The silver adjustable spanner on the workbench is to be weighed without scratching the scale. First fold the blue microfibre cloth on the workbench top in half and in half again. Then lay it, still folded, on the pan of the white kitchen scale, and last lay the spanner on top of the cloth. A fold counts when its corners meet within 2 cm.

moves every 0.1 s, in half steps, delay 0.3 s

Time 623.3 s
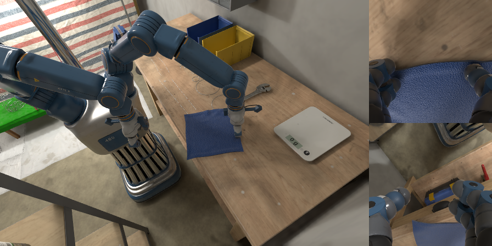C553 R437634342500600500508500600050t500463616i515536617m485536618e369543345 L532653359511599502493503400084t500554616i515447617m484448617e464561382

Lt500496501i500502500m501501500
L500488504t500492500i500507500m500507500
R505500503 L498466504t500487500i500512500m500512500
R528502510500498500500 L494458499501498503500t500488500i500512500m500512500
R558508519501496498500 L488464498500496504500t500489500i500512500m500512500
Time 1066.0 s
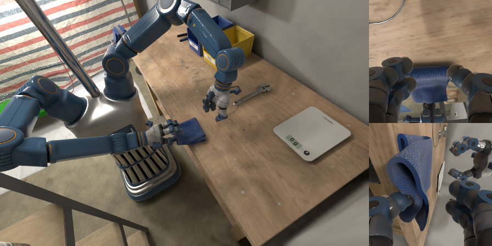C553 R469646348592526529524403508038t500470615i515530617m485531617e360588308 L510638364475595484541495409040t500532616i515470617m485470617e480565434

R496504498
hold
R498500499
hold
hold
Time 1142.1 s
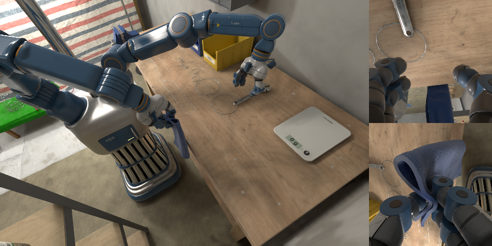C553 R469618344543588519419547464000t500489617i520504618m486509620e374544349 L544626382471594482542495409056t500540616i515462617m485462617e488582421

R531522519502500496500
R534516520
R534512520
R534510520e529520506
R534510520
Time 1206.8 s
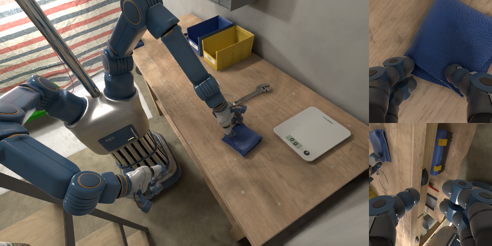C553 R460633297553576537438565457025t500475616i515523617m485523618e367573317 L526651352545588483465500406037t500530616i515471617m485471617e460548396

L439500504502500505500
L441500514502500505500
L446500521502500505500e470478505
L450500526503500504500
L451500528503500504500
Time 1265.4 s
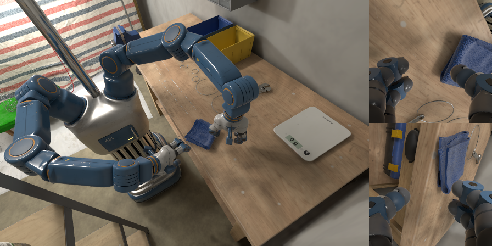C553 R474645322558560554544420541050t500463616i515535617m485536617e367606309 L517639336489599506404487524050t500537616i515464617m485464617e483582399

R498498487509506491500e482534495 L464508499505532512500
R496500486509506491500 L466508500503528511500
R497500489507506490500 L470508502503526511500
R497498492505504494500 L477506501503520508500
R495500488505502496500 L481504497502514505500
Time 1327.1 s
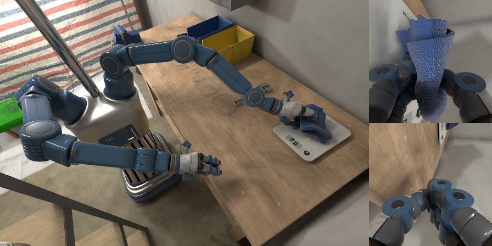C553 R504639306595532496532405499000t500492616i516505618m484506619e380596318 L594642346589530465520407470003t500511614i517487615m485484615e488593406

L498496499524508488500
L498496499522508489500
L500496500515506492500
L500496500510504494500
L500498500506502497500
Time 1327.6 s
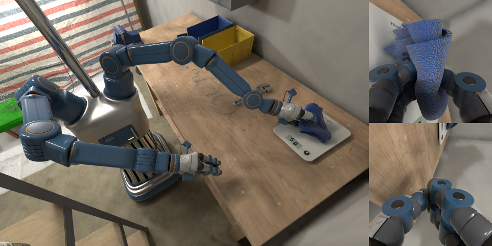C553 R504639306595532496532405499000t500492616i516505618m484506619e380596318 L593641346589528465505415448003t500511614i517486615m485485615e487591404

hold
hold
hold
hold
hold
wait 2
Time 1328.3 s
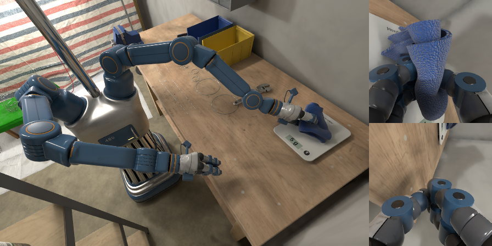C553 R504639306595532496532405499000t500492616i516505618m484506619e380596318 L593641346589527464502418443003t500511614i517486615m485485615e487591404

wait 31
L500492500493498501500
L502488501484498501500
L503482504477496501500
L506480505473494504500
L507476504469494504500
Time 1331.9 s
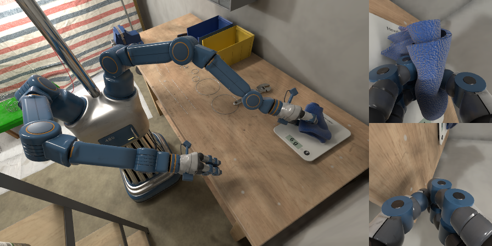C553 R504639306595532496532405499000t500492616i516505618m484506619e380596318 L594640346590526464503416446003t500511614i517486615m485485615e488591405

L506478505467494503500
L509478509467494503500
L513480514470494502500
L518486521476494503500
L521492529482496504500
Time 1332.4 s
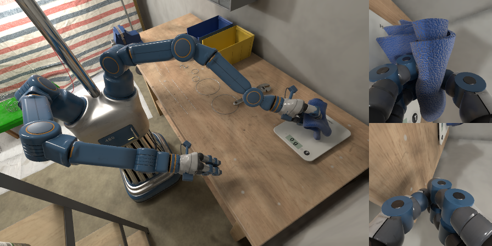C553 R504639306595532496532405499000t500492616i516505618m484506619e380596318 L595635347591519463508404472003t500511614i518487615m485485615e489593410

L524496535487496502500
L524500535492498503500
L524502535495498502500
L523502534493498501500
L520502531493498501500
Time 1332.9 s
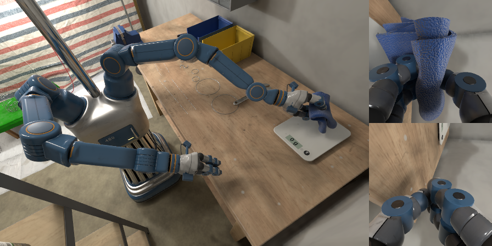C553 R504639306595532496532405499000t500492616i516505618m484506619e380596318 L601632354592515464512401490003t500511614i518487615m486485615e490598414

L518500530495498502500
L509500516
hold
hold
hold
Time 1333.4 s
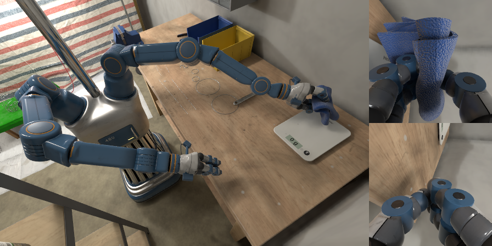C553 R504639306595532496532405499000t500492616i516505618m484506619e380596318 L607633362592515465514401495003t500511614i518487615m486485615e491602416

hold
hold
hold
hold
hold
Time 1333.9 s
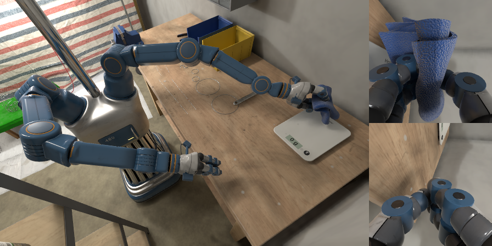C553 R504639306595532496532405499000t500492616i516505618m484506619e380596318 L607633362592515465514401495003t500511614i518487615m486485615e491602416

hold
hold
hold
hold
hold
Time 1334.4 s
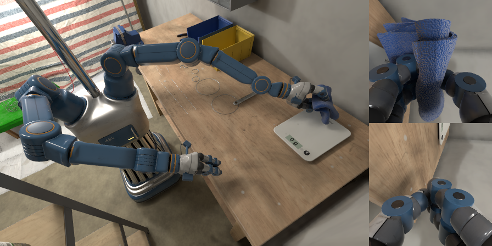C553 R504639306595532496532405499000t500492616i516505618m484506619e380596318 L607633362592515465514401495003t500511614i518487615m486485615e491602416

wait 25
L500510500497498501500
L499522502495498502500
L499530502492498503500
L499530502494498503500
L494522495495500504500
L486514488497500505500
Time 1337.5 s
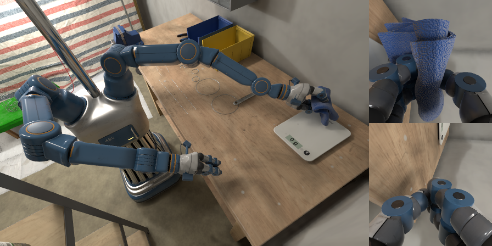C553 R504639306595532496532405499000t500492616i516505618m484506619e380596318 L607636362593515465515401498003t500511614i518487615m486485615e491606416

Re500500500 L481508485499500506500e500474496
L477504483503500508500e501466494
L478502482504500509500e497466492
L479502480504500509500
L481502481506500510500
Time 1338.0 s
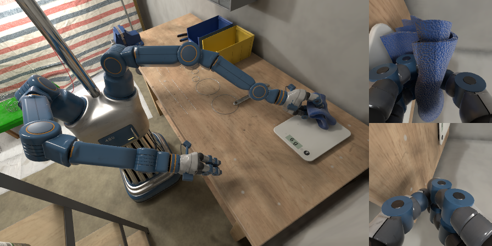C553 R504639306595532496532405499000t500492616i516505618m484506619e380596318 L604641360592518465520402501003t500511614i518487615m486484615e491603415

L481504481508500511500
L482504482508500511500
L485502485506502510500
L490500493
L496498498
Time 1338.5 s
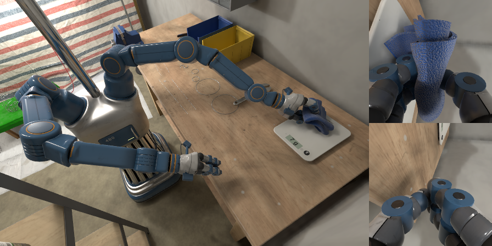C553 R504639306595532496532405499000t500492616i516505618m484506619e380596318 L598642354590529467529404495003t500511614i518487615m486484615e489595411

hold
hold
hold
hold
hold
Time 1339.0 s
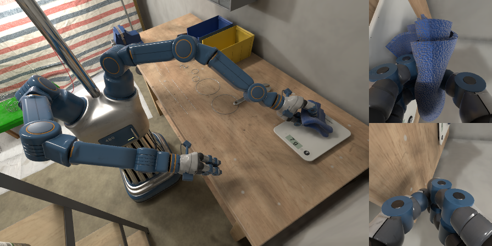C553 R504639306595532496532405499000t500492616i516505618m484506619e380596318 L597642353589532466532405493003t500511614i518487615m486484615e489594410

hold
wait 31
L503484504495498497500
L506470505487496495500
L507460508483496493500
L509458509479496493500
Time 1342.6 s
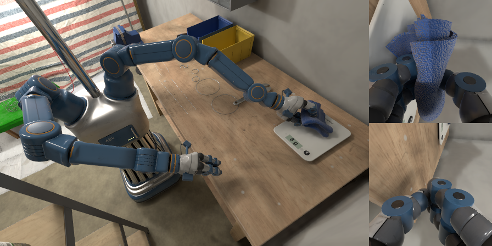C553 R504639306595532496532405499000t500492616i516505618m484506619e380596318 L597642353589532466532405493003t500511614i518487615m486484615e489593410

L511462510475496496500
L513470514471494498500
L516478517470494502500
L519486519466494505500
L519492519464494508500
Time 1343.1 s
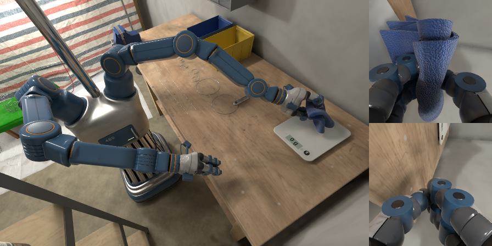C553 R504639306595532496532405499000t500492616i516505618m484506619e380596318 L599632355591522465527405513002t500511614i518487615m486484615e490594416

L518496521466494509500
L517494520469494508500
L515498519471494507500e502534513
L511496513478496507500e503528508
L508498511486498504500e502518505
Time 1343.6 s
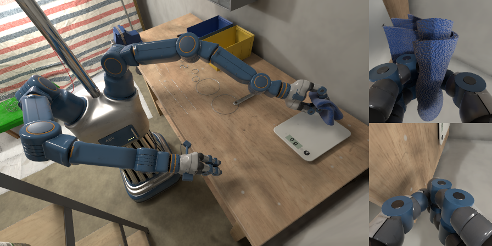C553 R504639306595532496532405499000t500492616i516505618m484506619e380596318 L604630360592517465532416543002t500511614i519487615m487484615e491601419

L503498504493500501500m498507497
hold
hold
hold
hold
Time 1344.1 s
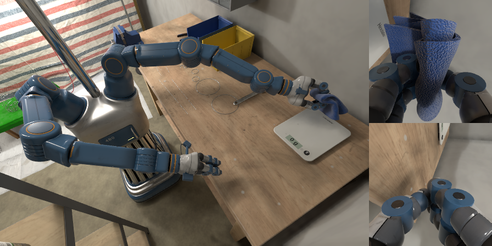C553 R504639306595532496532405499000t500492616i516505618m484506619e380596318 L607629363592515465534424556002t500511614i519488615m487484615e491605421

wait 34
L499500502505500498500
L501502503512500495500
L501502503518502491500
L502504505523504490500
L502504505527504487500
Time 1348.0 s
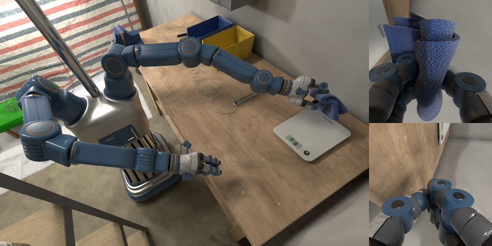C553 R504639306595532496532405499000t500492616i516505618m484506619e380596318 L607630363593515465532421552002t500511614i519488615m486484615e491605420

L502506505529504488500
L502506505529504488500
L502504505530504486500
L502506505530504486500
L501506507532504487500
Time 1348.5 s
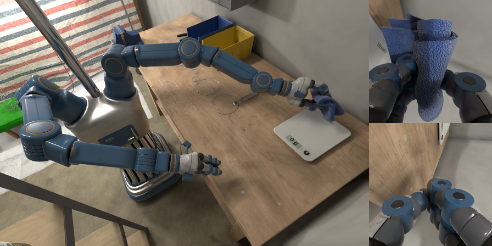C553 R504639306595532496532405499000t500492616i516505618m484506619e380596318 L607631364593514465525408529002t500511614i518487615m485485615e491606420

L503506508531504489500
L503504506529504488500
L502504505526504489500
L500506504523504490500
L500504504518504491500
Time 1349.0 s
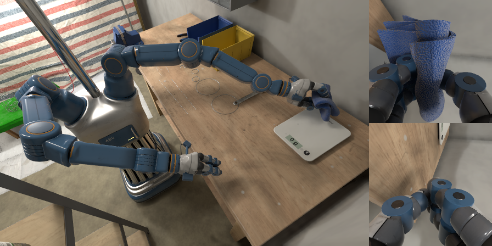C553 R504639306595532496532405499000t500492616i516505618m484506619e380596318 L608633366593513466514401500002t500511614i518487615m485485615e491606419

L501502503512502495500
hold
L498498499501500498500
hold
hold
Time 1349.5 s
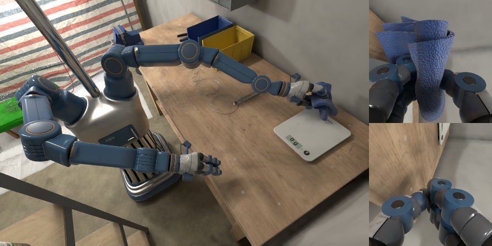C553 R504639306595532496532405499000t500492616i516505618m484506619e380596318 L608634366593512465508401486002t500511614i517487615m484485615e491606419

L499498502500500500500
hold
hold
hold
L500500500
hold
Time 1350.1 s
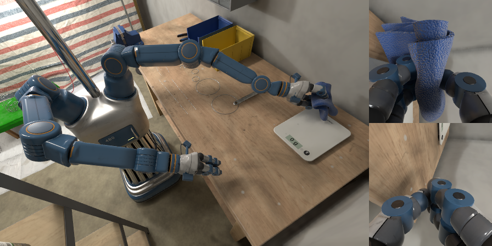C553 R504639306595532496532405499000t500492616i516505618m484506619e380596318 L608634366593512465507401485002t500511614i517487615m484485615e491606419

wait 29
L499506502496500503500
L499516502493500505500
L499522502491498504500
L499522502491498504500
L498518499493500505500
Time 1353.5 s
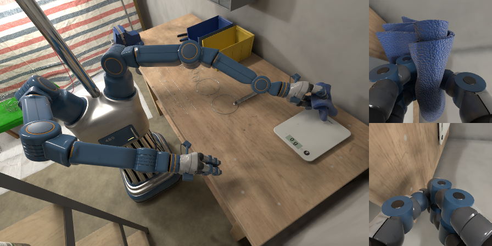C553 R504639306595532496532405499000t500492616i516505618m484506619e380596318 L608636366593513465509401488002t500511614i517487615m484485615e491608419

L496516495493500505500
L495510488
L491504482
L488500480
L487498482
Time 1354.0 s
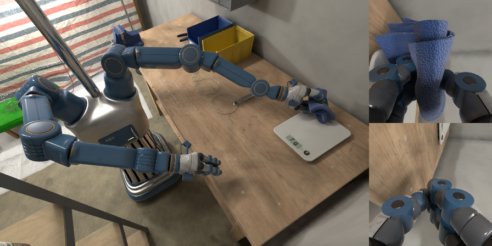C553 R504639306595532496532405499000t500492616i516505618m484506619e380596318 L608641365593514465513401495002t500511614i518487615m485485615e491611418

L486496484499500502500
L483496484
L484498487
L487500491
L492500494
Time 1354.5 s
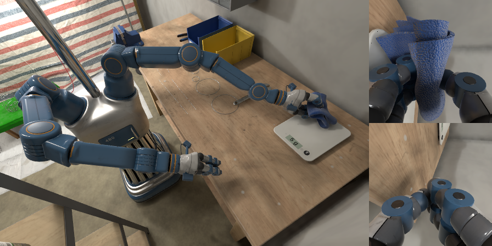C553 R504639306595532496532405499000t500492616i516505618m484506619e380596318 L604641360592515465514401495002t500511614i518487615m485485615e491608418

hold
hold
hold
hold
hold
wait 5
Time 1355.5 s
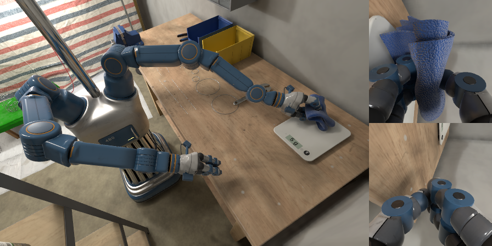C553 R504639306595532496532405499000t500492616i516505618m484506619e380596318 L602641359592515465514401495002t500511614i518487615m485485615e491607418

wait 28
L502484505495498502500
L504468509488498505500
L505460512486498506500
L507462513483498507500
L509472516477496508500
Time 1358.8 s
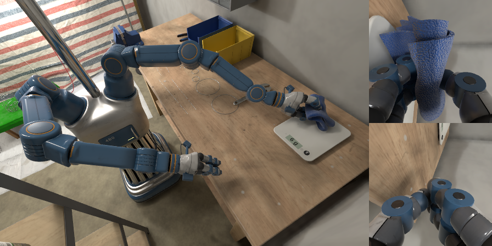C553 R504639306595532496532405499000t500492616i516505618m484506619e380596318 L603639359593515465515401498002t500511614i518487615m485485615e491605419

L513476523475494509500
L513486527472494510500
L515492528468494510500
L514498530468494510500
L515498528469494511500
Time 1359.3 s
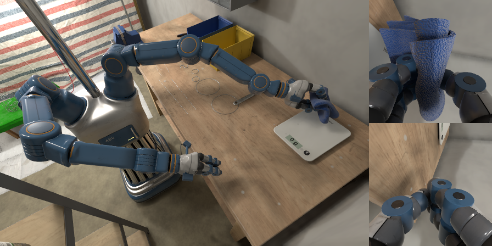C553 R504639306595532496532405499000t500492616i516505618m484506619e380596318 L605631364593515466522404518002t500511614i518487615m485485615e491603422

L513498527470494509500
L510498523473496508500
L509500518481496506500
L507498513486498504500
hold
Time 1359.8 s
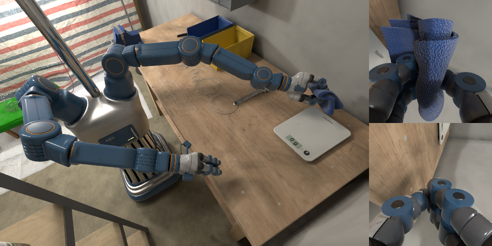C553 R504639306595532496532405499000t500492616i516505618m484506619e380596318 L609630371593514466530416546002t500511614i519487615m486485615e491607425

hold
hold
hold
hold
hold
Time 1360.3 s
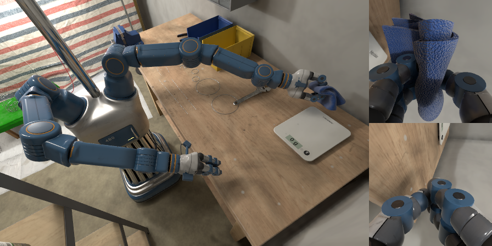C553 R504639306595532496532405499000t500492616i516505618m484506619e380596318 L610630373593514466531421553002t500511614i519487615m486485615e491608425

hold
hold
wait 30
L499508502
L499518502500498500500
L500522500
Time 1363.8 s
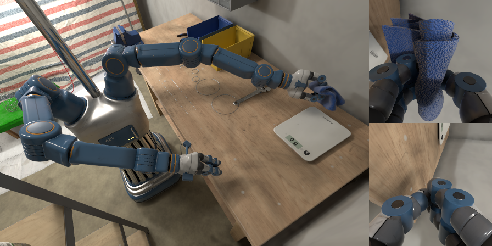C553 R504639306595532496532405499000t500492616i516505618m484506619e380596318 L610630373593514466531421553002t500511614i519487615m486485615e491608425

L500520500
L498518499
L496516495
L492510489
L488504485
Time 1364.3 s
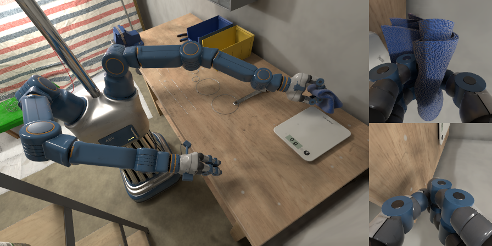C553 R504639306595532496532405499000t500492616i516505618m484506619e380596318 L610635373593514467531421553002t500511614i519487615m486485615e491613424

L486500484503500499500
L487500486504500500500e502482501
L488502485504500500500
L488502485506502501500
L488504485509502500500
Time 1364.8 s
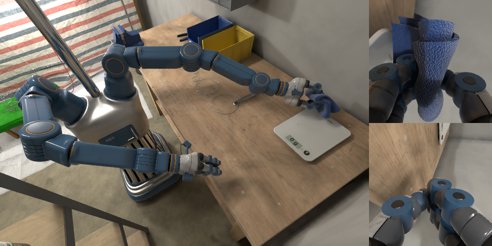C553 R504639306595532496532405499000t500492616i516505618m484506619e380596318 L608637370593515467531420552002t500511614i519487615m486485615e491612425

L489502487511502501500
L487504486512502502500
L487504486513502500500
L488506485515504501500
L487506486514504503500
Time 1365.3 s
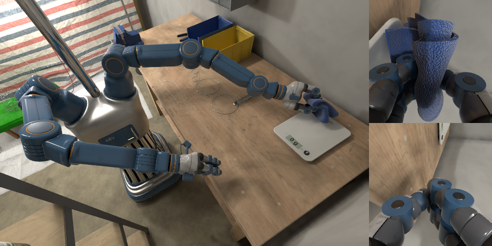C553 R504639306595532496532405499000t500492616i516505618m484506619e380596318 L605638366593518467532416544002t500511614i519487615m486485615e491608424

L489504487512504502500
L491502491511502501500
L494502495
hold
hold
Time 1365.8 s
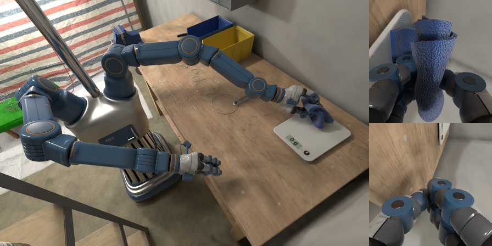C553 R504639306595532496532405499000t500492616i516505618m484506619e380596318 L601640362591523467534412532002t500511614i518487615m485485615e491604422

hold
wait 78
L506488510494500499500
L512476515487498500500
L516470522484496501500
L517468520481496501500
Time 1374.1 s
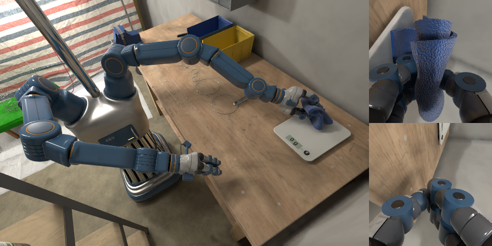C553 R504639306595532496532405499000t500492616i516505618m484506619e380596318 L601640361591524467535412532002t500511614i518487615m485485615e491603423

L517472520476494503500
L515478519472494506500
L511484517469494508500
L508488511466494509500
L507492508468494510500
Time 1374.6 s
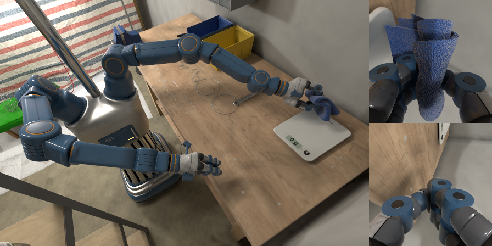C553 R504639306595532496532405499000t500492616i516505618m484506619e380596318 L606633367592519467534420549002t500511614i519487615m486485615e491604425

L506494510468494510500
L504496509468494510500
L504496509468492510500
L505494507468494510500e498522504
L505494507468494510500e498528504
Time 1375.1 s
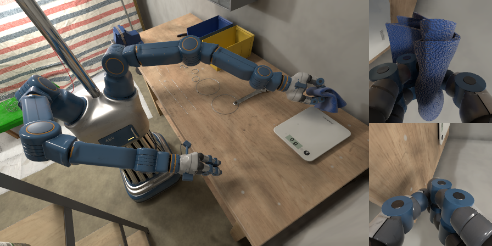C553 R504639306595532496532405499000t500492616i516505618m484506619e380596318 L608631370592518466538442572002t500511614i519488615m486484615e491608426

L507496508470494509500
L505496507473494508500
L503496504479496505500
L502496505486498504500
hold
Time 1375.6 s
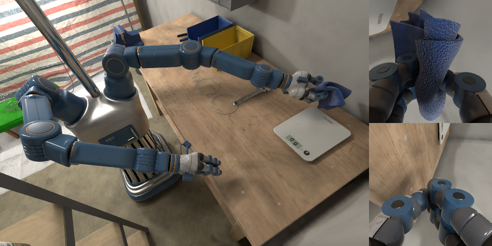C553 R504639306595532496532405499000t500492616i516505618m484506619e380596318 L609629372593517467537469588002t500511614i519488614m486484615e491612426

L499498502497498501500
hold
hold
hold
hold
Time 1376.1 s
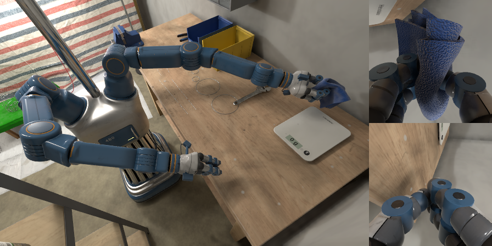C553 R504639306595532496532405499000t500492616i516505618m484506619e380596318 L610629372593517467536478591002t500511614i520488614m486484615e491613427

hold
hold
hold
hold
hold
